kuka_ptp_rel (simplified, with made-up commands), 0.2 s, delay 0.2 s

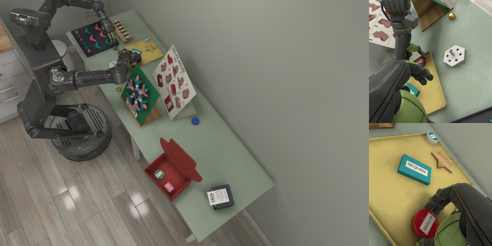R joints 98 29 -118 93 60 -41 63, 566 -79 872, 0 0 -100, 93 36 0, 45, tips 15 16 124, 24 76 125, 6 76 125, -10 40 60, -21 40 54. L joints 91 48 -88 95 115 -63 -42, 480 135 983, 0 0 -100, -11 99 0, 80, tips 15 1 124, 24 -94 125, 6 -94 125, -10 -40 66, -21 -39 59. Torso joints 402. Base. Camera 15 -1303 2444, 33 34 -88, 83 -55 10

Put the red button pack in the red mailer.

R: PTP_REL {A1 1.18, A2 0.45, A3 0.44, A4 0.55, A5 1.60, A6 -0.68, A7 -1.14}
R: GRIP(29.9)
R: SET_ring({ring_x -0.9, ring_y 0.7, ring_z -1.4})
R: SET_little({little_x -0.5, little_y 1.6, little_z -2.4})
L: PTP_REL {A1 0.07, A2 0.00, A3 0.05, A4 -0.05, A5 0.05, A6 -0.11, A7 0.01}
L: GRIP(79.5)
